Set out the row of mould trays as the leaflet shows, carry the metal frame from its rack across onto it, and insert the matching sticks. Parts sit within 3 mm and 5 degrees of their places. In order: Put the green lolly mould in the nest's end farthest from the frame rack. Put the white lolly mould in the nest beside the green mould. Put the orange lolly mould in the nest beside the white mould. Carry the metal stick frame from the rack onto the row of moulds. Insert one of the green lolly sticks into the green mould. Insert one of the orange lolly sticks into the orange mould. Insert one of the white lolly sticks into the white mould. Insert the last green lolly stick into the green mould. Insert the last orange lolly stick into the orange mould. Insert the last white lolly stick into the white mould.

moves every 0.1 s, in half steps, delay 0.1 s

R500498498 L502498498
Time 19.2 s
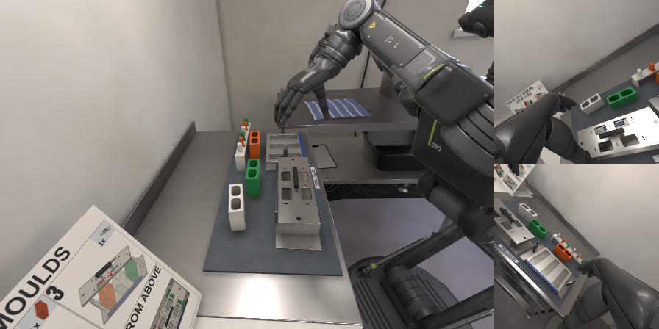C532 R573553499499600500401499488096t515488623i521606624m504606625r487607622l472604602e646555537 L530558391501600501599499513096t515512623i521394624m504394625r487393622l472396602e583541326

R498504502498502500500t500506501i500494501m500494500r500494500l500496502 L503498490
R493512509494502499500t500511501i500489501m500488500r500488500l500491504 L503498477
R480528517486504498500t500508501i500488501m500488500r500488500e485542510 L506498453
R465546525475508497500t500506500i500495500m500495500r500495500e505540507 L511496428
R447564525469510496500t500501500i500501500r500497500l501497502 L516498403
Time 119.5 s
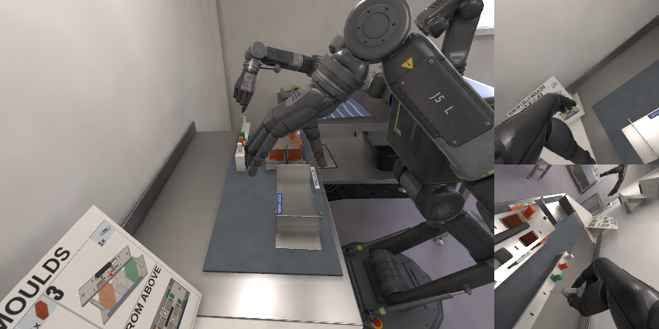C532 R491583490466594502493499400001t515533624i516556626m507544565r490541558l479540553e575561535 L514558342501600501600499494096t515512623i521394624m504394625r487393622l472396602e587560304

R588422486
R602440483e556478547
R611456480e558486548
R616468476497500499500e562492549
R615486477e562502547
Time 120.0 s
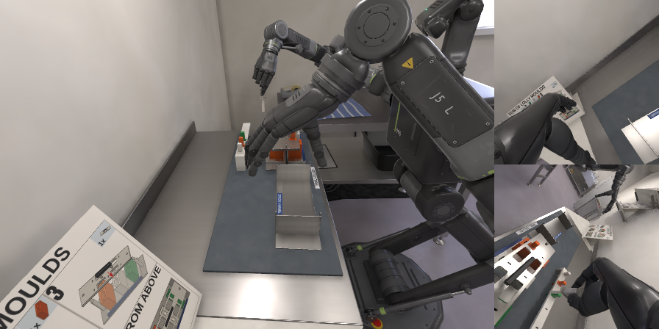C532 R512568486465594501493499400001t515533624i516556626m507544565r490542558l478541552e586555544 L515558342501600501600499494096t515512623i521394624m504394625r487393622l472396602e587560305

R609508479e559512544
R597536481e553522539
R575560484497500499500e550528536
R551572489
R530570494
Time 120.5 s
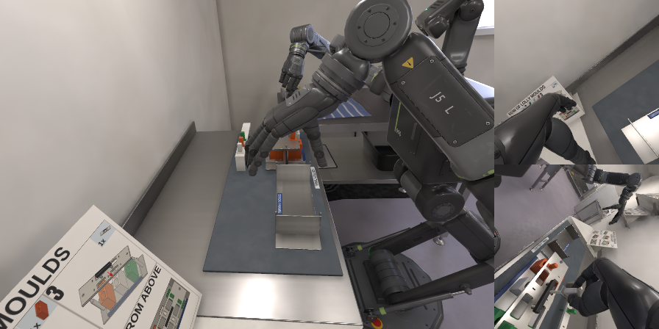C532 R535576481465594500492497400001t515533624i516556626m507544565r490542558l478541552e601559556 L515558342501600501600499494096t515512623i521394624m504394625r487393622l472396602e587560305

R514556498
R506542500
R503526501
hold
hold
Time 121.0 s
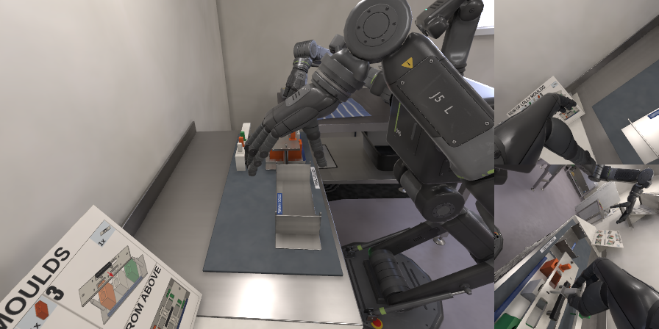C532 R537585480465594500493497400001t515533624i516556626m507544565r490542558l478541552e604563558 L515558342501600501600499494096t515512623i521394624m504394625r487393622l472396602e587560305

hold
R502500499
R501500497504502499500
R500502494508502499500
R499502496508502499500
R499508498
R501510502
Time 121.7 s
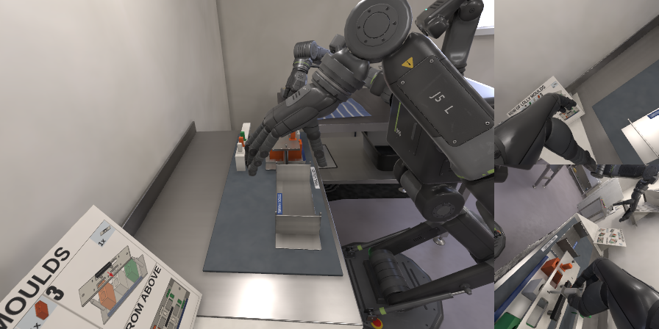C532 R537586480466594503492501400001t515533624i516556626m507544565r490542558l478541552e602562557 L515558342501600501600499494096t515512623i521394624m504394625r487393622l472396602e587560305

R503510501
R504508501
R504510501
R502510499
R502508499
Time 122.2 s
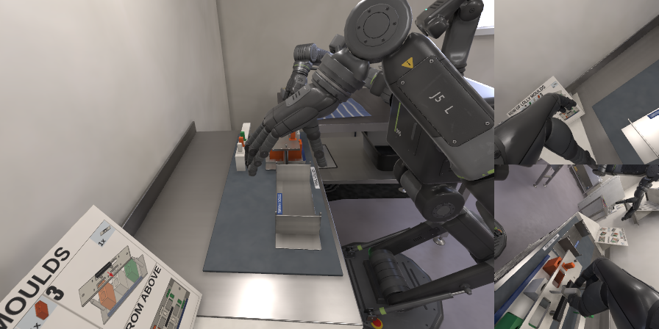C532 R537589480466594504491501400001t515533624i516556626m507544565r490542558l478541552e602563557 L515558342501600501600499494096t515512623i521394624m504394625r487393622l472396602e587560305

R502504499
hold
hold
hold
R501506502
R503516501i501493498
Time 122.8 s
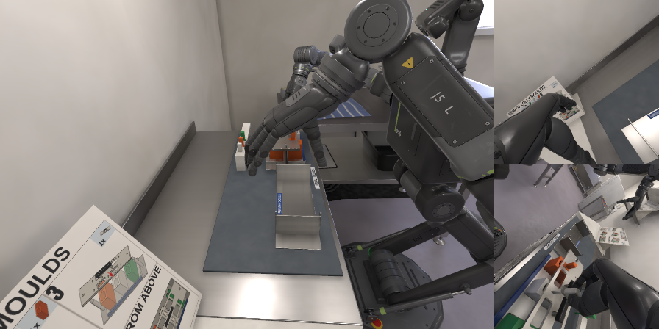C532 R537590480466594504491501400001t515533624i516556626m507544565r490542558l478541552e602564557 L515558342501600501600499494096t515512623i521394624m504394625r487393622l472396602e587560305

R503530501
R504536499
R503538501
R503532501
R503526503
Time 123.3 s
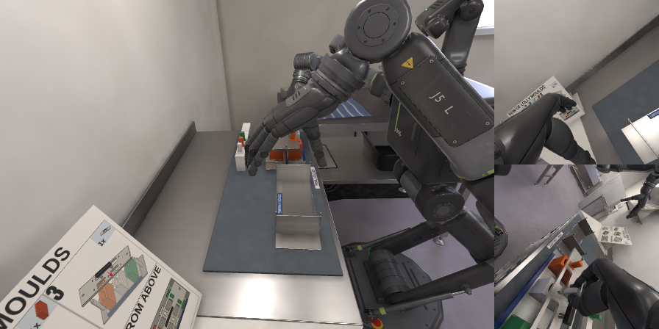C532 R537597479466594504491501400001t515534624i516556626m507544565r490542558l478541552e603566558 L515558342501600501600499494096t515512623i521394624m504394625r487393622l472396602e587560305

R503518501
hold
hold
hold
Rt501506498i501494498
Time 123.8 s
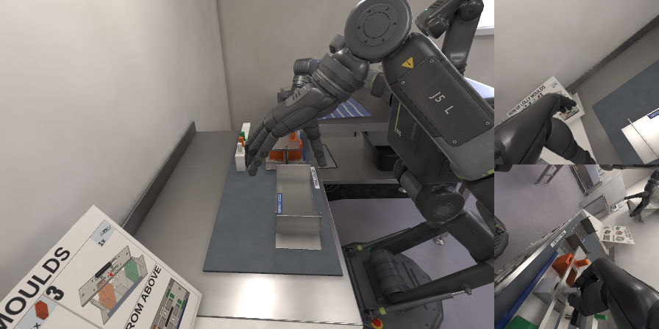C532 R537601480466594504491501400001t516534624i516556626m507544565r490542558l478541552e604568559 L515558342501600501600499494096t515512623i521394624m504394625r487393622l472396602e587560305

Rt500502499i500498499
Rt500499500i500501500
Rt500499500i500501500
Rt500498500i500502500
Rt500498500i500502500
Rt500495500i499507500m500500502r500500501l500499501
Rt500493500i499510499r500498503l501498503
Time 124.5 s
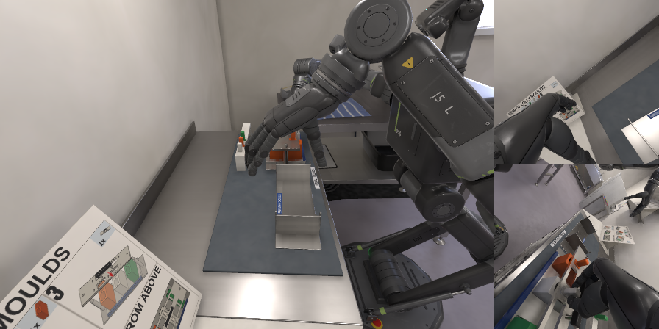C532 R537601480466594504491501400006t515531624i516559626m507544565r490542558l478541552e604568559 L515558342501600501600499494096t515512623i521394624m504394625r487393622l472396602e587560305

Rt500496500i499508499m500498504r500499506l501497503
Ri500504500m500498505l500499505
Rr500500504l500500504
R502488499e499486498
R500472500m500500502r500500502l501500502e497484497
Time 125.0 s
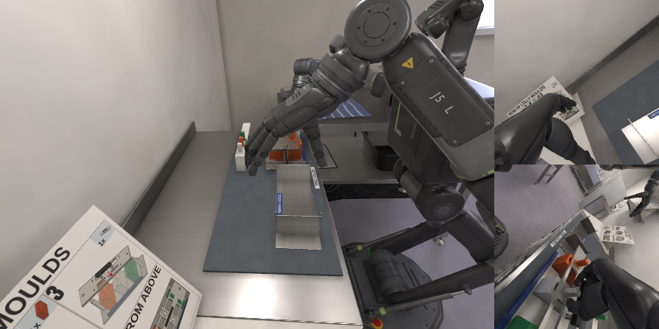C532 R537601480466594504491501400014t515526624i515568626m507542571r490540564l478539558e604568559 L515558342501600501600499494096t515512623i521394624m504394625r487393622l472396602e587560305

R494450500l500500501e489480493
R482438502m500501502l500500501e481480487
R452446501e463478478
R422470500e446486469
R398498498m499501501e434494461
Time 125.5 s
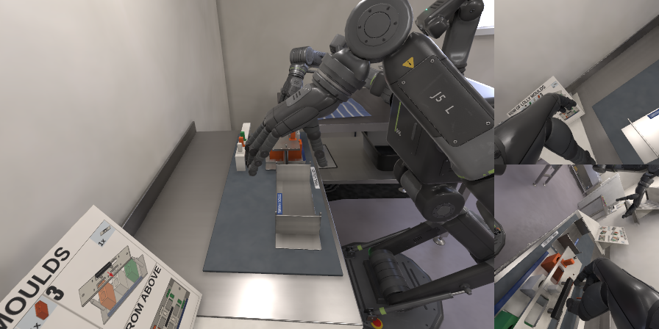C532 R531590480466594504491501400014t515526624i515568626m507543573r490540566l479539559e600563556 L515558342501600501600499494096t515512623i521394624m504394625r487393622l472396602e587560305

R387512497498500501500e427498452
R383518496
R385518496
R386520498499500503500
R391524500
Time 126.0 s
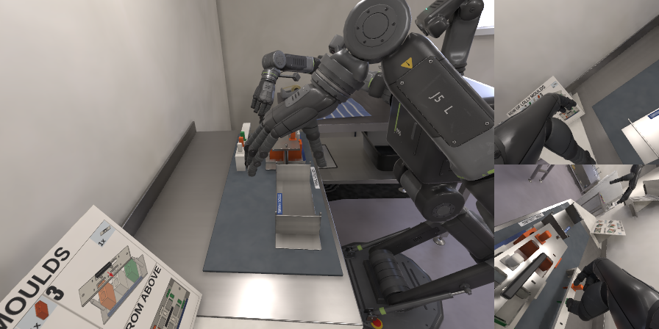C532 R504593479467594503492500400015t515526624i515568626m506543574r490540566l479539559e584563545 L514558342501600501600499494096t515512623i521394624m504394625r487393622l472396602e587560305

R408534503
R431542502e460516454
R463548502e480518477
R487544500e494518494
R500538500e499520503
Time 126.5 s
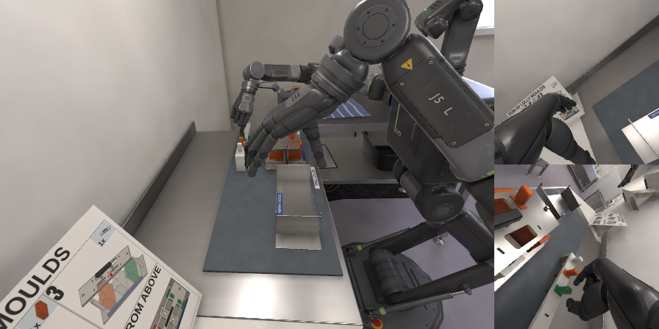C532 R487604478466594502492500400015t515526624i515568626m506543574r490540566l479539559e572568533 L514558342501600501600499494096t515512623i521394624m504394625r487393622l472396602e587560305

R503528501e501516504
R501520502e498512501
Re499504498
hold
hold
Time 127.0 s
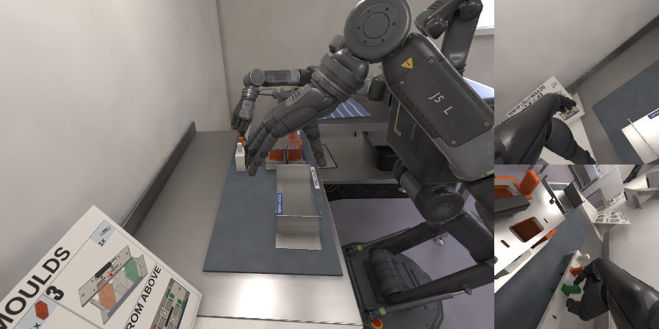C532 R487608478466594502492500400015t515526624i515568626m506543574r490540566l479539559e572571533 L514558342501600501600499494096t515512623i521394624m504394625r487393622l472396602e587560305

hold
R504498499498498501500
R505496496
hold
R506498498
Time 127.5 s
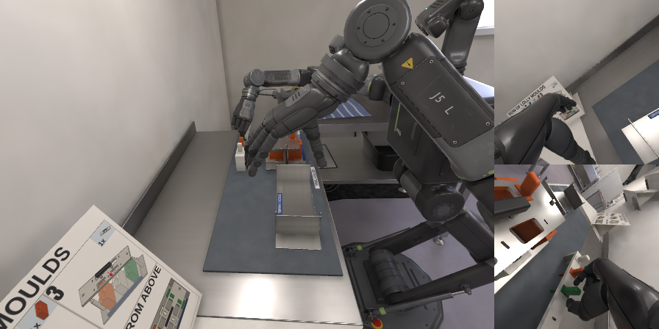C532 R487608477466594501493499400015t515526624i515568626m506543574r490540566l479539559e572571533 L514558342501600501600499494096t515512623i521394624m504394625r487393622l472396602e587560304

R504498501
hold
hold
Rt500505500i500494500
hold
Rt500505500i500493499
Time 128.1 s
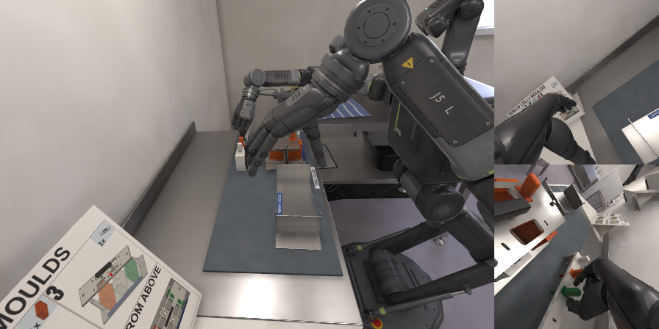C532 R487608477465594501493499400009t515529624i516564626m506543574r490540566l479539559e572571533 L515558342501600501600499494096t515512623i521394624m504394625r487393622l472396602e587560304

Rt500504500i501493500
Rt500504500
Rt499504500i500495500
Rt499504500i500493500
Rt500503499i500495498
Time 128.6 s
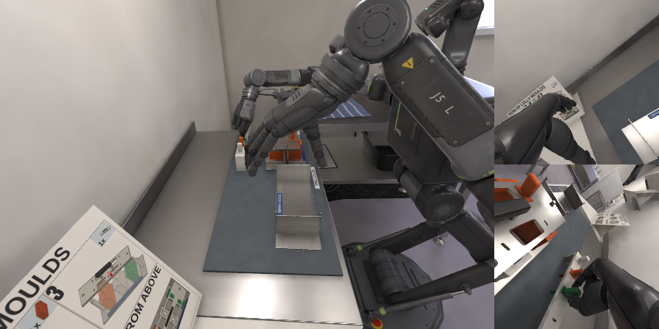C532 R487608477465594501493499400002t515533625i516558626m506543574r490540566l479539559e572571533 L515558342501600501600499494096t515512623i521394624m504394625r487393622l472396602e587560304

Rt501507498i501491497m500500497r500500498l500501498
Rr500500497l501500497
R503492501t501510497i501491497m501500497l501500497
R503482501m501500497r500500497l501501498
R503466501t501509498m500500497r500500497l500500498
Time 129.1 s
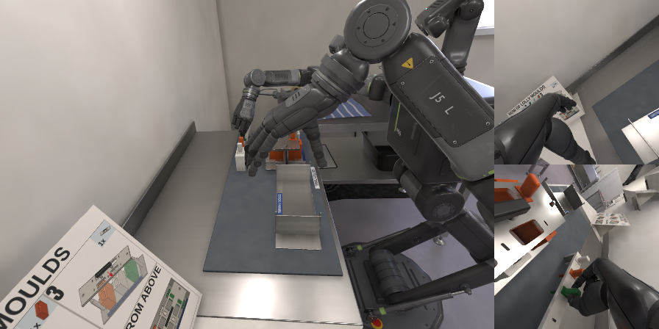C532 R487607477466594501493499400001t515534624i516556626m506543571r490540563l479539557e572571533 L515558342501600501600499494096t515512623i521394624m504394625r487393622l472396602e587560304

R503454501
R504436501m500500497r500500497l500500498
R504418501e496456487
R516408510
R538412525m500501498r499501499l500501499
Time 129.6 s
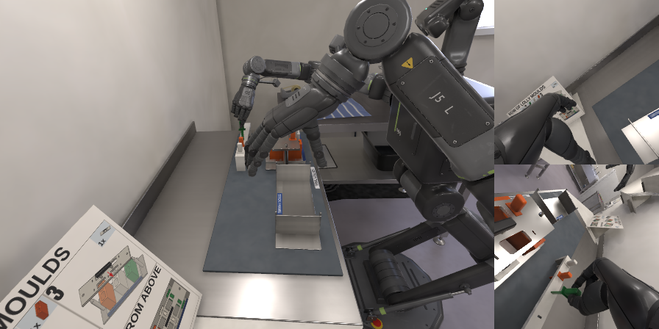C532 R488594477465594501493499400001t515534625i516556626m507544566r491540559l479540554e572565532 L515558342501600501600499494096t515512623i521394624m504394625r487393622l472396602e587560304

R564430542
R586454556497500499500
R599478564r500501499l500501499
R602490567497498499500e583510580
R599494564e586510569
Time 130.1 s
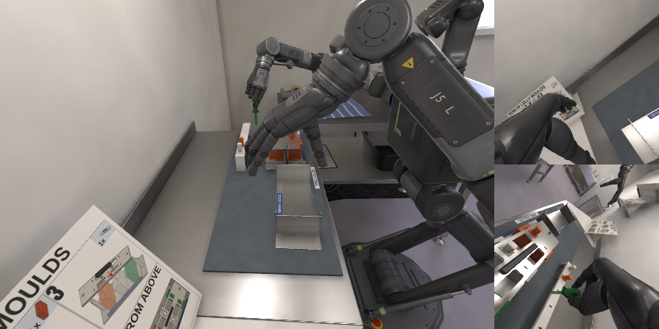C532 R504582488465594501493498400002t515534625i516556626m507545565r490542558l478541552e582561543 L515558342501600501600499494096t515512623i521394624m504394625r487393622l472396602e587560304

R593496560497498499500e585512560
R582498551497500499500
R564506542
R543516528
R525522517
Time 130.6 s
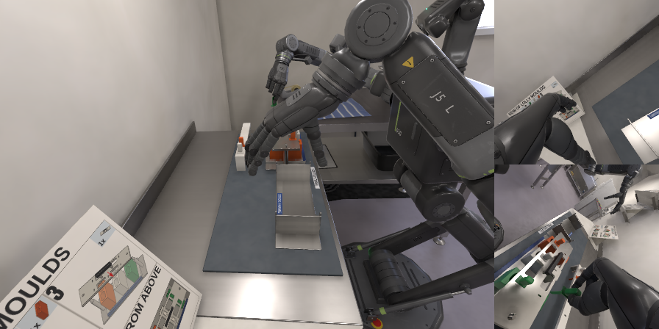C532 R523582500465594499493497400002t515534625i516556626m507545565r490542557l478542552e601564557 L515558342501600501600499494096t515512623i521394624m504394625r487393622l472396602e587560305

R513520506
R505512503
hold
hold
hold
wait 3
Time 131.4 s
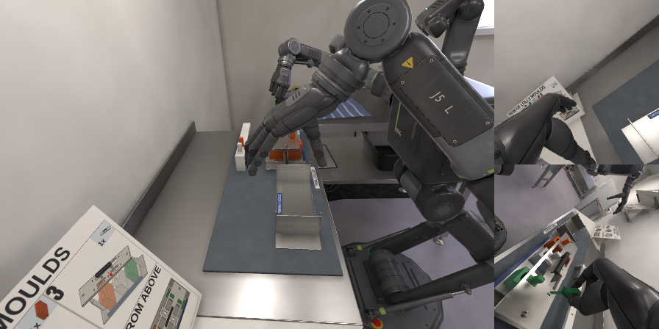C532 R525585502466594499493497400002t515534625i516556626m507545565r490542557l478542552e605566559 L515558342501600501600499494096t515512623i521394624m504394625r487393622l472396602e587560305

hold
R499498498
R497498497505504503500
R497500499507506502500
hold
R502502499
R502504499
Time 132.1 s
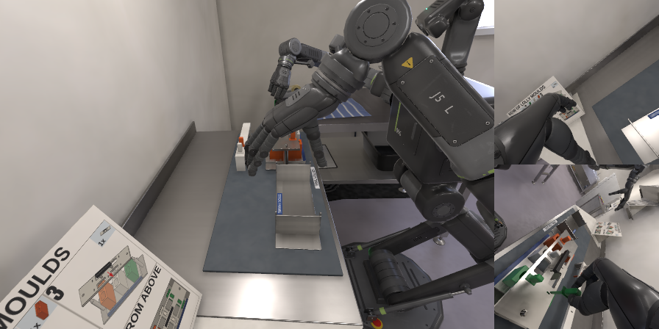C532 R524586502465594503491500400002t515534625i516556626m507545565r490542557l478542552e604565558 L515558342501600501600499494096t515512623i521394624m504394625r487393622l472396602e587560305

R503508501
R503510501
R503510501
R502510499
R502510499
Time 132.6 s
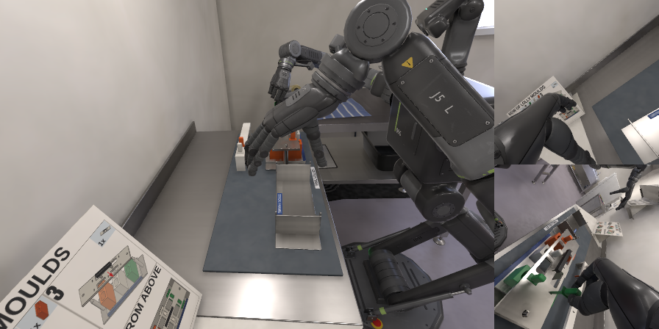C532 R524588502465594503491500400002t515534625i516556626m507545565r490542557l478542552e605566559 L515558342501600501600499494096t515512623i521394624m504394625r487393622l472396602e587560305

R502510499
R503508501
hold
Rt502509497i501492498
hold
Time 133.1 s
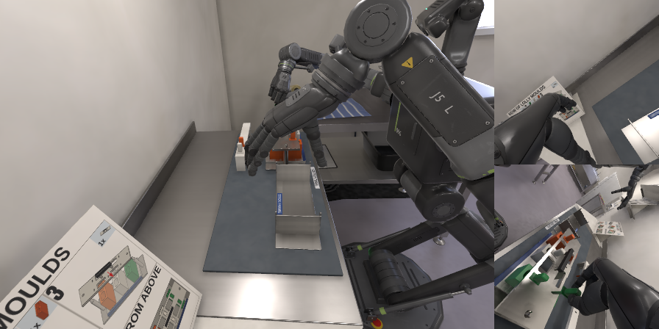C532 R524590502465594503491500400002t515534625i516556626m507545565r490542557l478542552e605567559 L515558342501600501600499494096t515512623i521394624m504394625r487393622l472396602e587560305

hold
R502504499
R501514502
R501530504497500499500
R503540503
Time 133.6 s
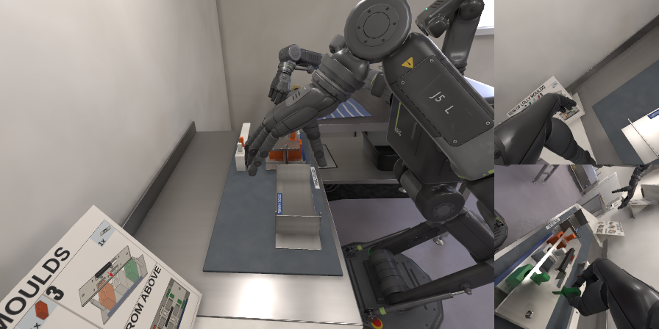C532 R524592502465594503491500400001t516534624i516557626m507545565r490542557l478542552e605568559 L515558342501600501600499494096t515512623i521394624m504394625r487393622l472396602e587560305

R503540503497500499500
R503532501
R502524499
R502516499
R503508501497500499500
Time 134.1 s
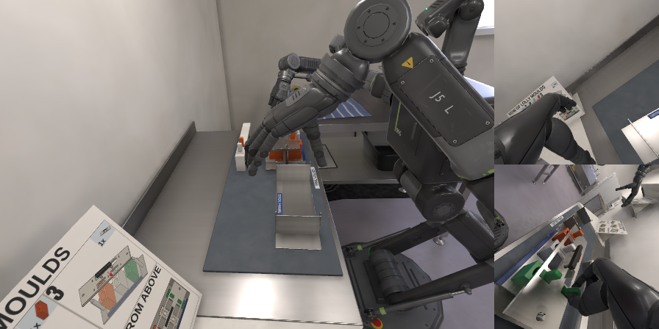C532 R524600502466594502491498400001t516534624i516557626m507545565r490542557l478542552e607571560 L515558342501600501600499494096t515512623i521394624m504394625r487393622l472396602e587560305

hold
hold
hold
R500498500501494502500t500508498i502490497
R500498500501488502500
Re497494499
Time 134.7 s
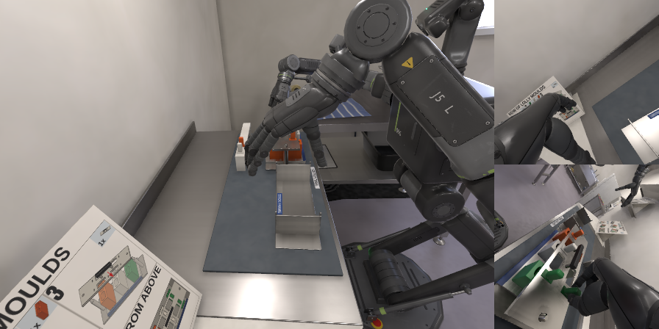C532 R524601502466594500492497400001t516534624i516557626m507545565r490542557l478542552e607571560 L515558342501600501600499494096t515512623i521394624m504394625r487393622l472396602e587560305

R503498501500494500500
hold
hold
hold
R502498499
